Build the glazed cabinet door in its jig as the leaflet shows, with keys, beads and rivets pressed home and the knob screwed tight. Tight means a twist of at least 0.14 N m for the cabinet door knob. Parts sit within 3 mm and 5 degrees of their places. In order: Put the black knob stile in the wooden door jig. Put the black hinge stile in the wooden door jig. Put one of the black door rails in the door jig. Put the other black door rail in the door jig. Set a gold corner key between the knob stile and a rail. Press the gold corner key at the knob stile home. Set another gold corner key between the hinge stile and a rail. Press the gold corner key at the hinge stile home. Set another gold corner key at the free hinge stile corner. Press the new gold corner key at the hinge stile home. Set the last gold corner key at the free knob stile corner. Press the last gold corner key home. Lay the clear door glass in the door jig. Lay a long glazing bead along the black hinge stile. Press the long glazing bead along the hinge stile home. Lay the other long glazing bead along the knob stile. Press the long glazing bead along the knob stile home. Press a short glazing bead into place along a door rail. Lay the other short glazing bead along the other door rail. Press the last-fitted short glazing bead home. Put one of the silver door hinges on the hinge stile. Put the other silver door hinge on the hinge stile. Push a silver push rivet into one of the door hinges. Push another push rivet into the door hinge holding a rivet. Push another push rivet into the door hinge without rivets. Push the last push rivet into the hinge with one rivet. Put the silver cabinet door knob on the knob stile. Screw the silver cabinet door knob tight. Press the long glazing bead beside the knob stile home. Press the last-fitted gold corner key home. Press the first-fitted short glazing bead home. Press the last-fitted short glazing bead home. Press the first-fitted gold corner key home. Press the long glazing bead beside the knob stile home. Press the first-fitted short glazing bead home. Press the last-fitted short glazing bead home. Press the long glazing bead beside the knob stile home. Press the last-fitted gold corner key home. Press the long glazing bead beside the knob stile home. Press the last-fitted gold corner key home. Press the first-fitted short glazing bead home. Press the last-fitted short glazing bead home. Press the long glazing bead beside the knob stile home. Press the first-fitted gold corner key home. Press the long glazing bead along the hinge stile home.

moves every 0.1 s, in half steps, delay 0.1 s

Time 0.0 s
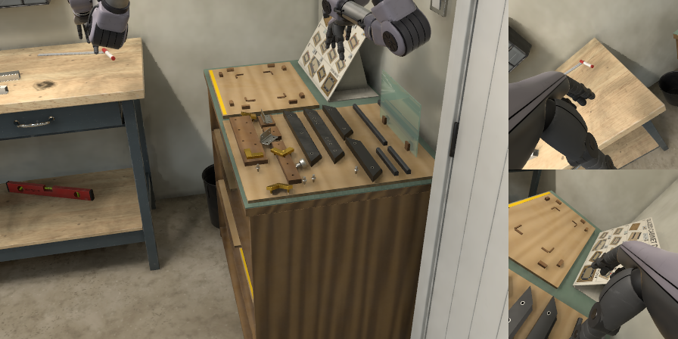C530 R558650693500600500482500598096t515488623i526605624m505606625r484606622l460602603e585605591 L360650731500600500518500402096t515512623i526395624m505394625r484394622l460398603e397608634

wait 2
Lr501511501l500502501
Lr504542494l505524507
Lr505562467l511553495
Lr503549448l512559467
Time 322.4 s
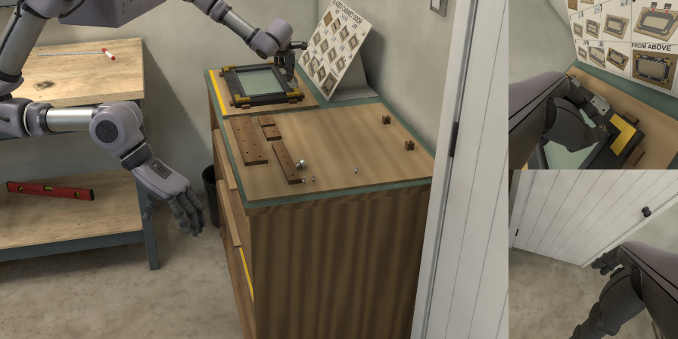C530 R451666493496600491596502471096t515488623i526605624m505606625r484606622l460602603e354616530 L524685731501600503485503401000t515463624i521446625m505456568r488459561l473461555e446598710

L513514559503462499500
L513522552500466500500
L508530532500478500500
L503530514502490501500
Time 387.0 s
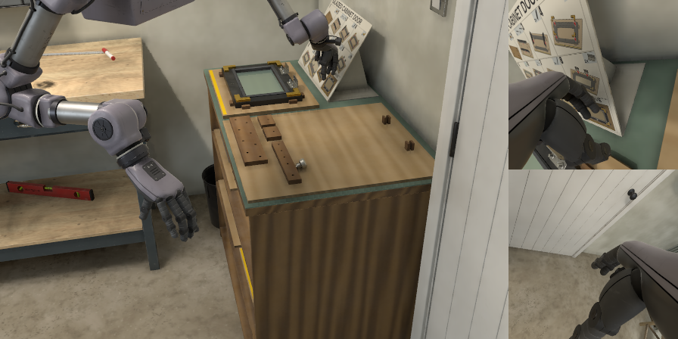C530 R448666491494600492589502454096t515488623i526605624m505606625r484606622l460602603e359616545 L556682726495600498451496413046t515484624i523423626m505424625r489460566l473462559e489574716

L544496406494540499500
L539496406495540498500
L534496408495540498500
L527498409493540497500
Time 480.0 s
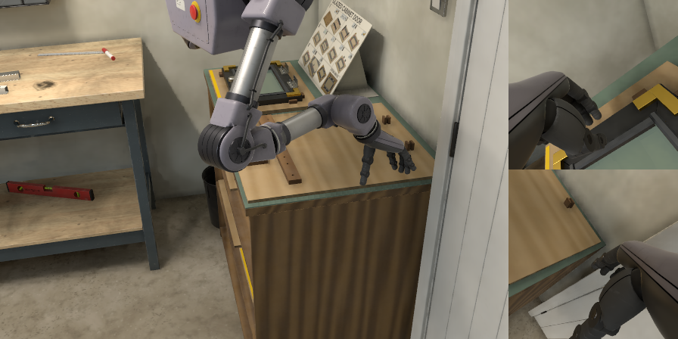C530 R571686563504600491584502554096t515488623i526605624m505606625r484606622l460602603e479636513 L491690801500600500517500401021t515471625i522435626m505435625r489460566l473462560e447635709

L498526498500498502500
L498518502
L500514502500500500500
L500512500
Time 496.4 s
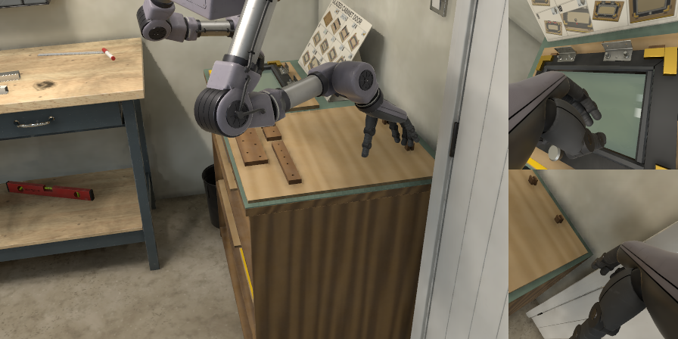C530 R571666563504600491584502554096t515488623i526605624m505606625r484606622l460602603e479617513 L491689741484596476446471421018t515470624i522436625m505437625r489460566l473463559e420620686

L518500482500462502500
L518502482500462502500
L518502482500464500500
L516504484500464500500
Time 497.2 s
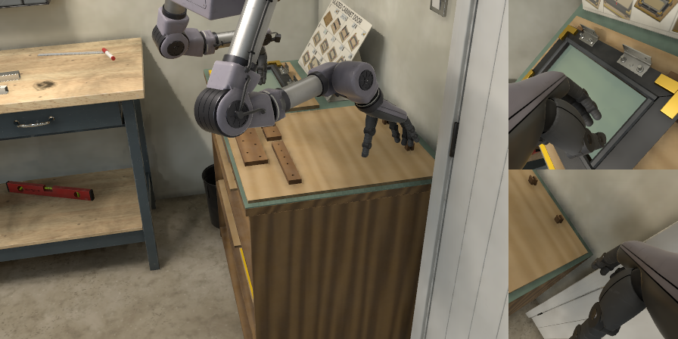C530 R571666563504600491584502554096t515488623i526605624m505606625r484606622l460602603e479617513 L499689734499596471495471404018t515470624i522436625m505437625r489460566l473463559e433630673

L515514486500470500500
L509520491500482500500
L504518496500490500500
hold
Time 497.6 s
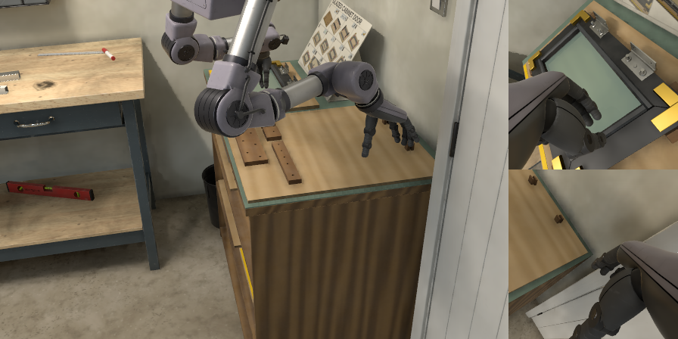C530 R571666563504600491584502554096t515488623i526605624m505606625r484606622l460602603e479617513 L502692731505596472515471405018t515470624i522436625m505437625r489460566l473463559e440633669

hold
hold
L502512498
L502524496500502502500
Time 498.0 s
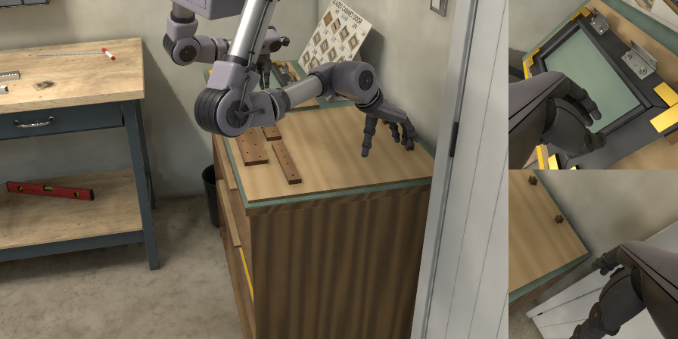C530 R571666563504600491584502554096t515488623i526605624m505606625r484606622l460602603e479616513 L503693731506596472517471406018t515470624i522436625m505437625r489460566l473463559e441633668

L503526492
L501520494
hold
hold
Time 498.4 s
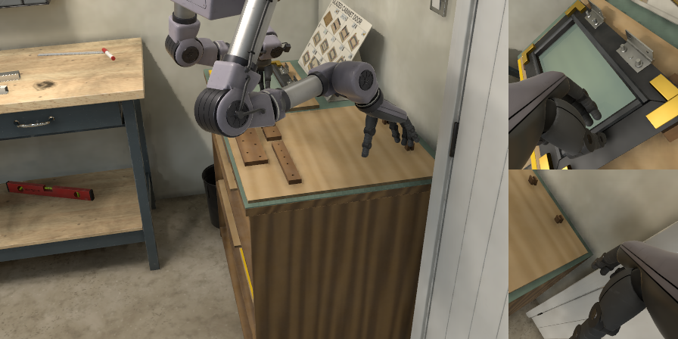C530 R571666563504600491584502554096t515488623i526605624m505606625r484606622l460602603e479616513 L503698729504596472516471406018t515470624i522436625m505437625r489460566l473463559e443634666

L500500500
Lt500497500i500502500m500504500
Lt500495500i500504500m500505500
Lm500505500
Lt500496500i500504500m500505500
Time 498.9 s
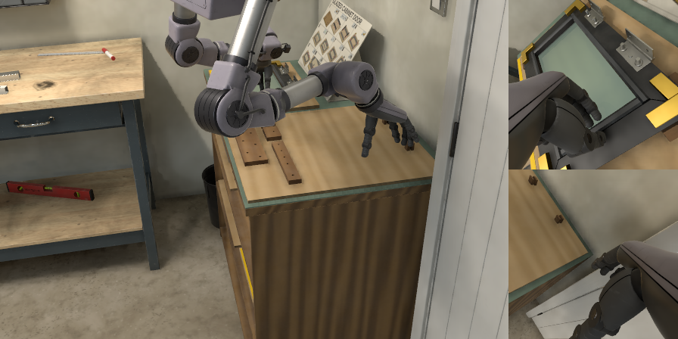C530 R571666563504600491584502554096t515488623i526605624m505606625r484606622l460602603e479616513 L503698729504596472517471406013t515467624i522438625m505440625r489460566l473463559e443634666

Lt500496500i500504500m500501499
Lt500498500i500504500m500500499
Lt500501500
Lt501496498i500501499m500504499r500500499l500500499
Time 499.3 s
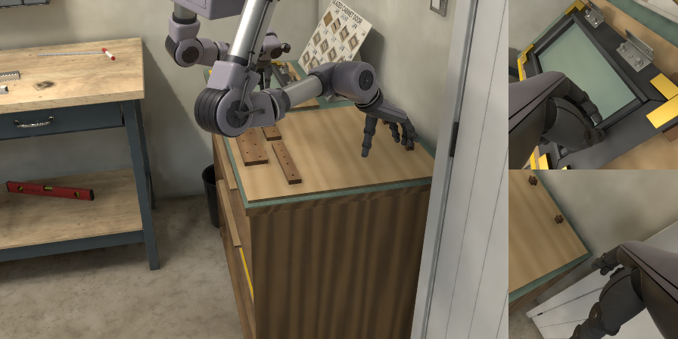C530 R571666563504600491584502554096t515488623i526605624m505606625r484606622l460602603e479616513 L503698730504596472516471406008t515464625i521442626m505441625r489460566l473463559e443634666

Lt501495498r500500497l500500498
hold
Lr500500497l500500498
Lr500499498l500499498
Li500502500r500499498
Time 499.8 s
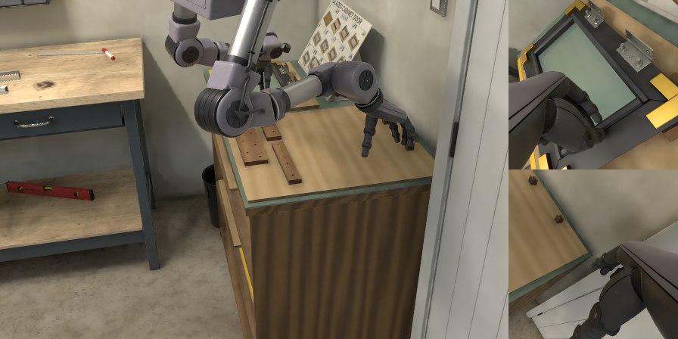C530 R571666563504600491584502554096t515488623i526605624m505606625r484606622l460602603e479616513 L503698730504596472516471406006t515463624i521442625m505442625r489460562l473463557e443634666

Ll500499499
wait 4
L500502498
hold
hold
hold
Lt500497500
L500500498
hold
L500500498
hold
hold
L500498498
hold
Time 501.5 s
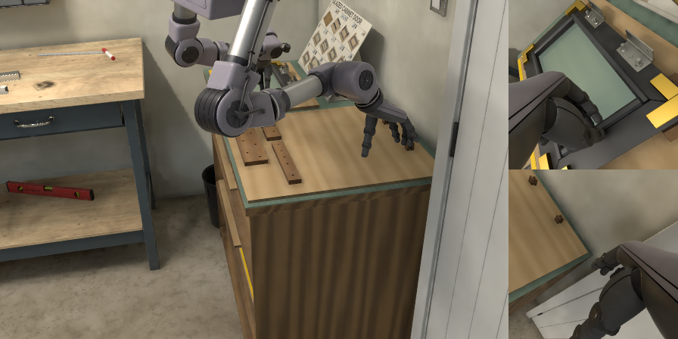C530 R571666563504600491584502554096t515488623i526605624m505606625r484606622l460602603e479617513 L503698729504596472516471406006t515463624i521442625m505442626r488459561l473461555e443634666

L500496498m500504498
hold
hold
L502498498t500498499m500502499
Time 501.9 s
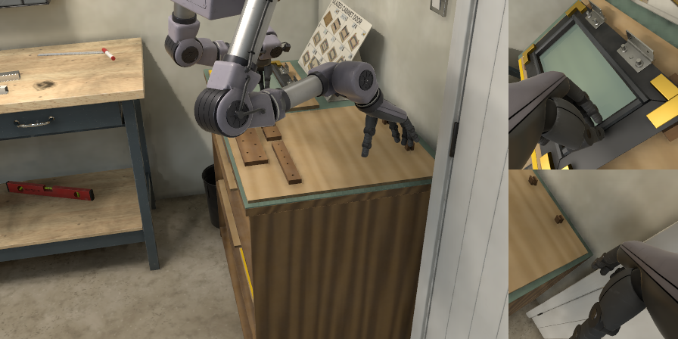C530 R571666563504600491584502554096t515488623i526605624m505606625r484606622l460602603e479616513 L503697729504596472517472406004t515462624i521442625m505443625r488459561l473461555e442634666

hold
hold
Lt500499500m500503500l500500499
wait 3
L500502498
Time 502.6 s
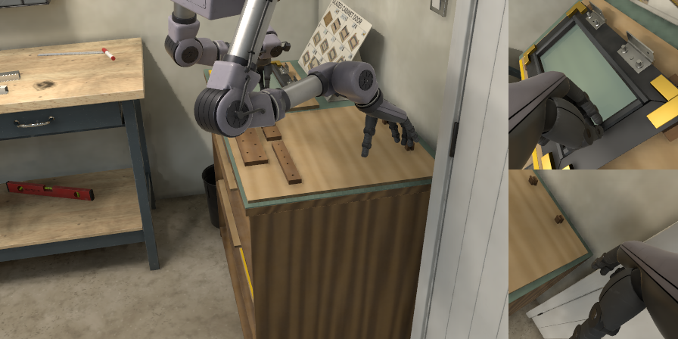C530 R571666563504600491584502554096t515488623i526605624m505606625r484606622l460602603e479616513 L503697730504596472517472406000t515459623i521444625m505444626r488459561l473461555e442634666

hold
Lm500502499
Lt500501500
Lt500504500i500498500m500499499r500500502l500500502
Lt500508501i500495500m500495500r500501504l500501504
Lt500509501i501493500m500493500r500501505l500501504
Lt500507501l500501503
hold
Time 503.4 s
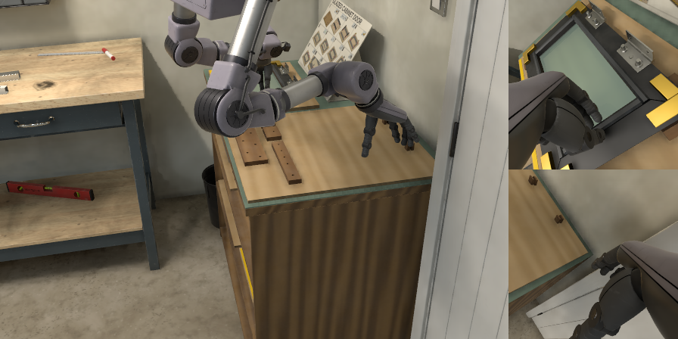C530 R571666563504600491584502554096t515488623i526605624m505606625r484606622l460602603e479617513 L503697729504596472517471406012t515466624i522439625m505439625r489460565l473462558e442634666

L500490502
L500466500
L500438500
L500412500
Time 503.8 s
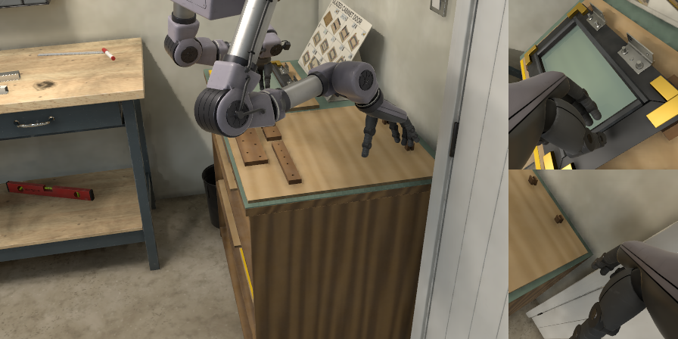C530 R571666563504600491584502554096t515488623i526605624m505606625r484606622l460602603e479616513 L503694729505596472517471406018t515470625i522436625m505437625r489460566l473463559e441633666

L502396502
L500402502
L500418500
L500440500
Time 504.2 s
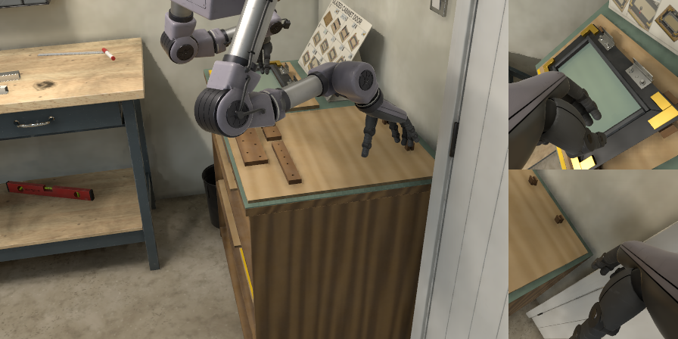C530 R571666563504600491584502554096t515488623i526605624m505606625r484606622l460602603e479616513 L503675729505596472517472405018t515470625i522436625m505437625r489460566l473463559e439632671

L500462500
L500482500
L500494500
hold
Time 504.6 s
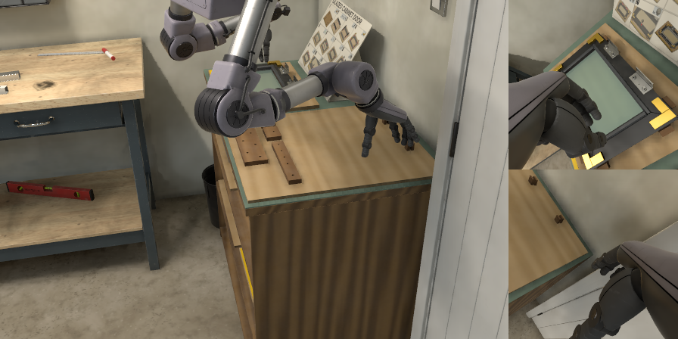C530 R571666563504600491584502554096t515488623i526605624m505606625r484606622l460602603e479616513 L503666729505596472517472406018t515470625i522436625m505437625r489460566l473463559e438631674

hold
R500502500 L500502500
R500512500e500512500 L500512500e502512500
R500528500e500530500 L500530500e502530500
R500544500e500544500 L500546500e502544498
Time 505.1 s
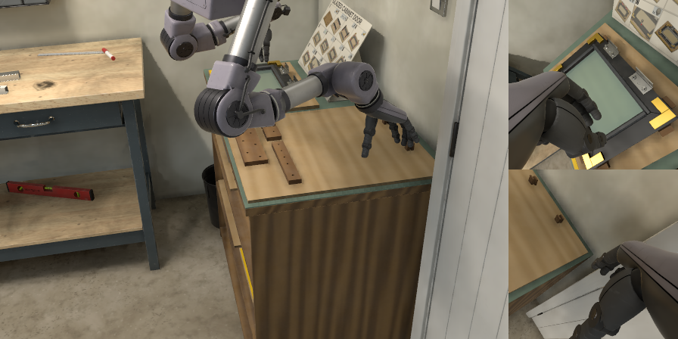C530 R571667563504600491584502554096t515488623i526605624m505606625r484606622l460602603e479617513 L503667729504596472517471406018t515470625i522436625m505437625r489460566l473463559e438632674

R500554500e498546504 L500554500e502546496
R500554500e498546504 L500552500e502546496
R500548500e498544502 L500548500e500544498
R500544500e500544500 L500544500e500544500
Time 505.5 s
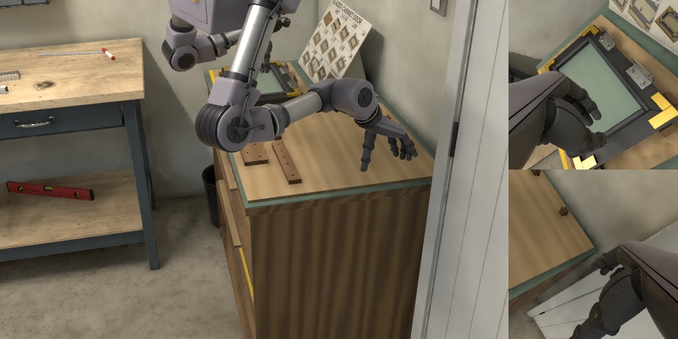C530 R571677563504600491584502554096t515488623i526605624m505606625r484606622l460602603e479626514 L503677729504596472517471406018t515470625i522436625m505437625r489460566l473463559e438641674

R500540500e500544498 L500542500e500544500
R500532500e503542494 L500532500e500544504
Re503528494 L500516500e500528504
R500504500
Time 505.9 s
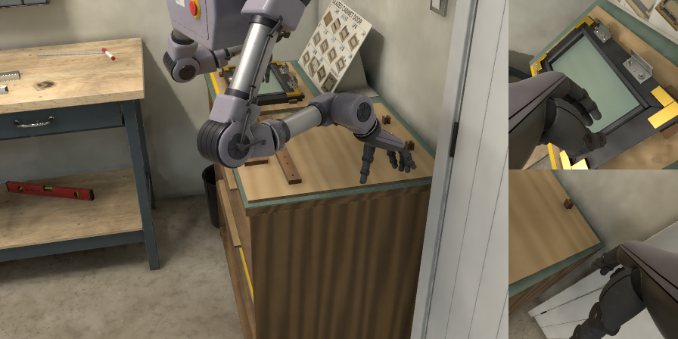C530 R571686563504600491584502554096t515488623i526605624m505606625r484606622l460602603e479635514 L503686729504596472517471406018t515470625i522436625m505437625r489460566l473463559e438650674

hold
hold
hold
L495498527508500501500
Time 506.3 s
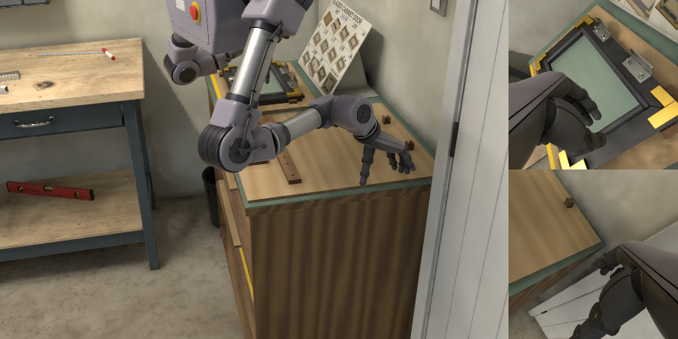C530 R571686563504600491584502554096t515488623i526605624m505606625r484606622l460602603e479636513 L503686729504596472517471406018t515470625i522436625m505437625r489460566l473463559e438651674

L490494555517500504500
L484488588527500505500
L482490603531500505500
L480494609535500504500
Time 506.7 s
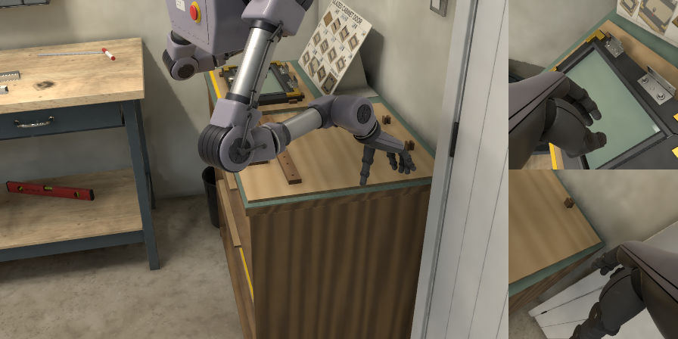C530 R571686563504600491584502554096t515488623i526605624m505606625r484606622l460602603e479636513 L501685743502599485517484403018t515470625i522436625m505437625r489460566l473463559e437649680

L481498611535500506500
L481504611535500506500
L481510611537500506500
L480518609537500506500
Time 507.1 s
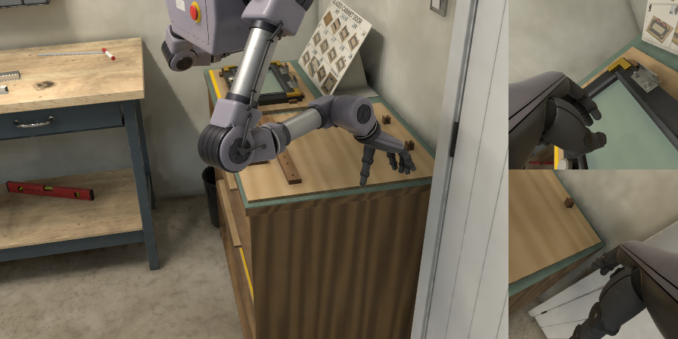C530 R571686563504600491584502554096t515488623i526605624m505606625r484606622l460602603e479636513 L496685766498600508517508402018t515470625i522436625m505437625r489460566l473463559e435645689

L480524609535500504500
L483526597531500505500
L485526580527500503500
L492528551518500502500
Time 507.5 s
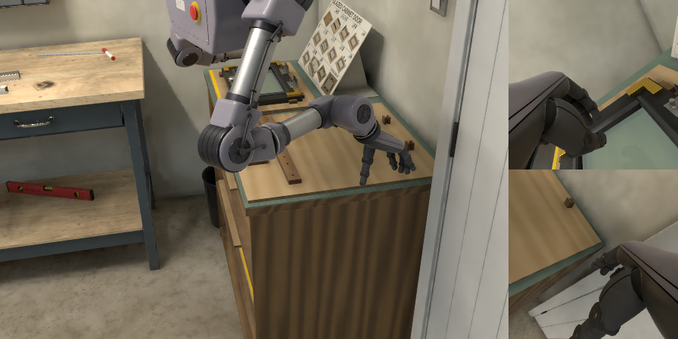C530 R571686563504600491584502554096t515488623i526605624m505606625r484606622l460602603e479636513 L493688786494596527517528405018t515470625i522436625m505437625r489460566l473463559e439644694

L495528527510500501500
L499520508
hold
L500502500502500500500
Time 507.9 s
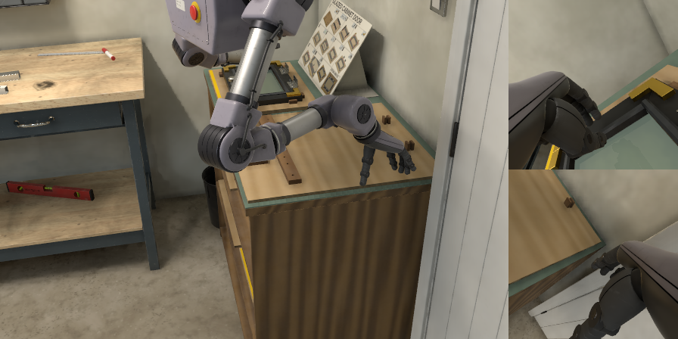C530 R571686563504600491584502554096t515488623i526605624m505606625r484606622l460602603e479636513 L492693794493593535516536408018t515470625i522436625m505437625r489460566l473463559e443644695

L500500500
hold
L500502500
L501512506
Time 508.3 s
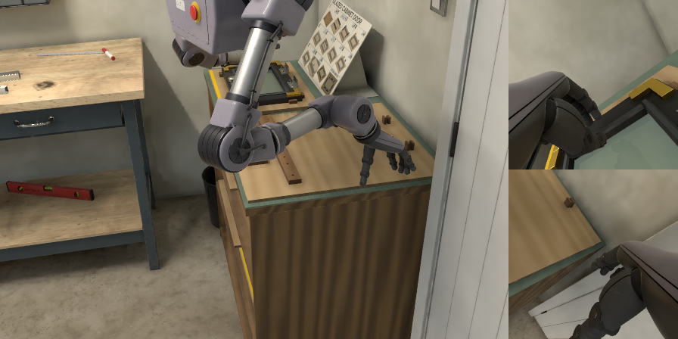C530 R571686563504600491584502554096t515488623i526605624m505606625r484606622l460602603e479636513 L492693794493593536516536408018t515470625i522436625m505437625r489460566l473463559e443644694

L501522510
L499524510
L499520506
L498510504
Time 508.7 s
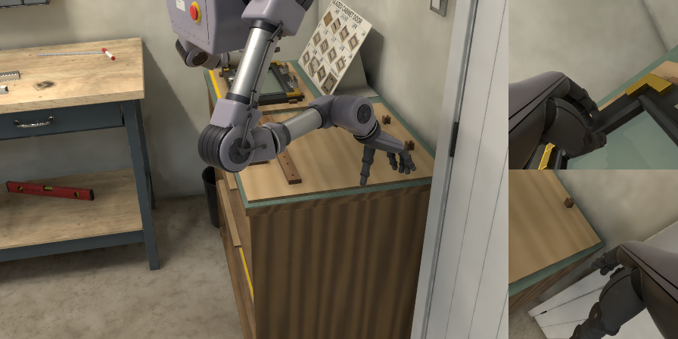C530 R571686563504600491584502554096t515488623i526605624m505606625r484606622l460602603e479636513 L491697795493593536516536408018t515470625i522436625m505437625r489460566l473463559e446644695

hold
hold
Lt500498500m500501500
Lt500495500i500503500m500505500
Lt500495500
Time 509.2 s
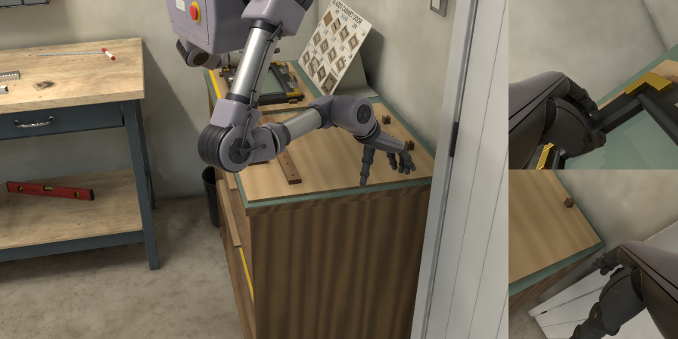C530 R571686563504600491584502554096t515488623i526605624m505606625r484606622l460602603e479636513 L491698796493593536516536408016t515468624i522436625m505437625r489460566l473463559e447644695

Lt500496500i500503500m500505500
Lt500501500i500504500m500505500
Lm500505500
L500502500i500504501m500506500
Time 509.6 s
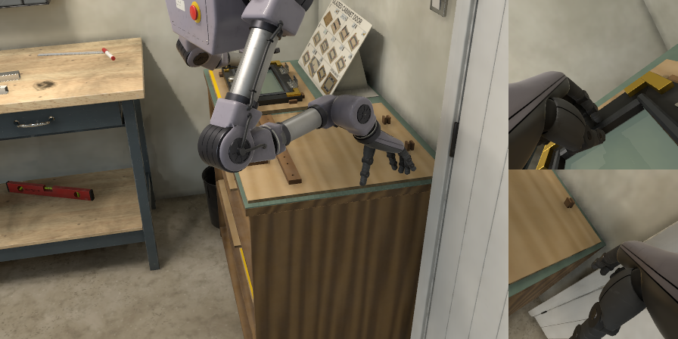C530 R571686563504600491584502554096t515488623i526605624m505606625r484606622l460602603e479636513 L491698796493593536516536408010t515466625i522441625m505442626r489460566l473463559e447644695

Li500504500m500507499
Li500505500m500504499
Lt500497499i500502499
Lt501493498i500502499m500504498r500500498l500499499
Lr500500497l500500498
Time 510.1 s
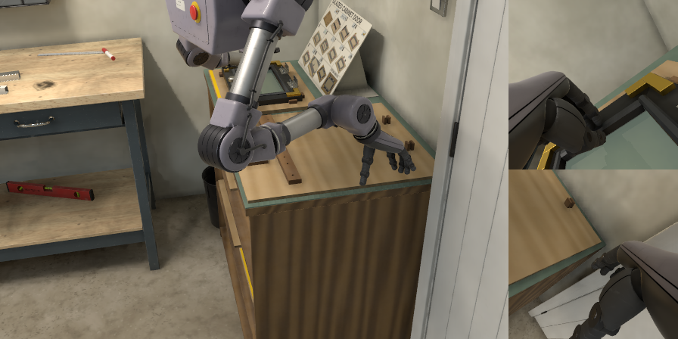C530 R571686563504600491584502554096t515488623i526605624m505606625r484606622l460602603e479636513 L491698796493593536516537408008t515467625i521445626m505445626r489460566l473463559e447644695

Lr500500497l500500497
Lt500495499r500500497
Lr500499498l500499498
hold
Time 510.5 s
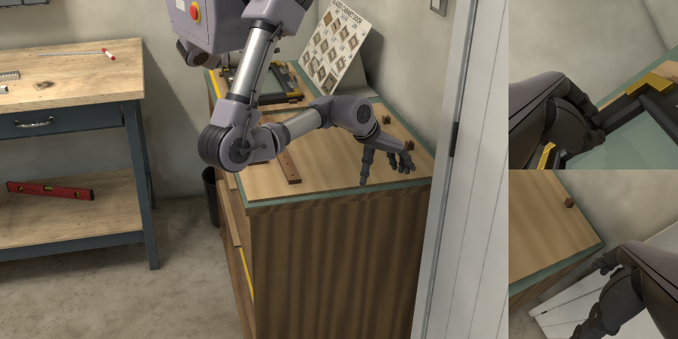C530 R571686563504600491584502554096t515488623i526605624m505606625r484606622l460602603e479636513 L491698796493593536516537408007t515466624i521445625m505444626r489460562l473462556e447644695

hold
L500504498
L500502498
L500500498
L500498498
hold
L500498500
L500498500
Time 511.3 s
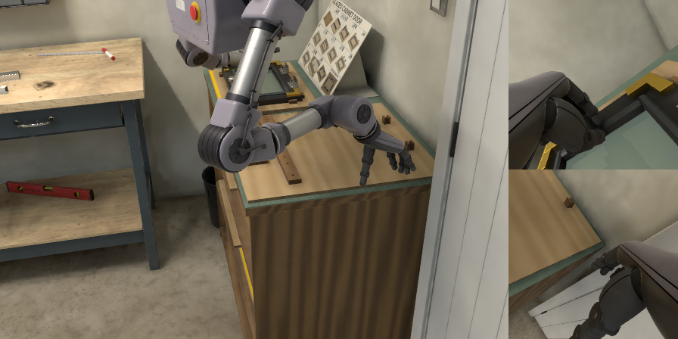C530 R571686563504600491584502554096t515488623i526605624m505606625r484606622l460602603e479636513 L491697796493593536516536408006t515465624i521445625m505445626r489459561l473462556e446644695

hold
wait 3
L500502498
L502504496
hold
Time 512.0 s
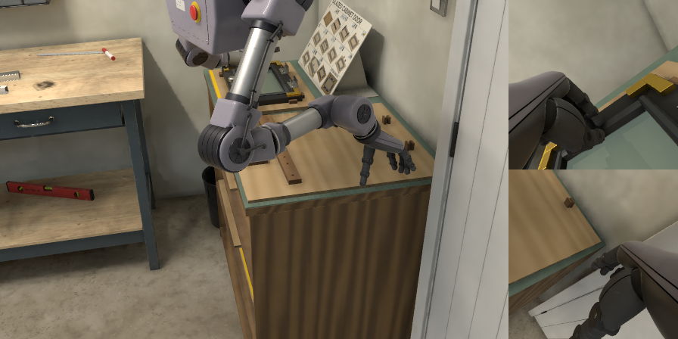C530 R571686563504600491584502554096t515488623i526605624m505606625r484606622l460602603e479636513 L491697796493593536516536408004t515465624i521446625m505446626r489459561l473462556e446644695

L502502496
L500502498t501497499i500502499m500504498r500500499l500500499
hold
hold
Li500501500
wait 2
Lt500499500m500503499
Lt500499500m500501500
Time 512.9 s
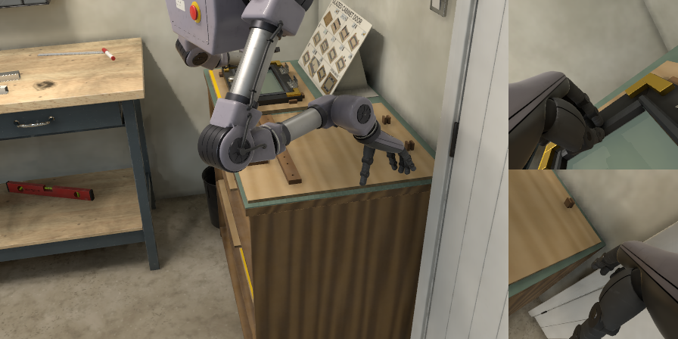C530 R571686563504600491584502554096t515488623i526605624m505606625r484606622l460602603e479636513 L491697795493593536516537408003t515463624i521446625m505445626r488459560l473462555e446644695

Lt500501500i500499500m500499500
L500504500
Lt500502500i500498500m500499500
Lt500502500i500498500m500498500
Lt500505500i500495500m500495500
Lt500507500i501491500m500491499r500500502l500500502
Lt500505501i501491501r500501504l500501503
Lt500502501i500495501m500497500r500501504l500501504
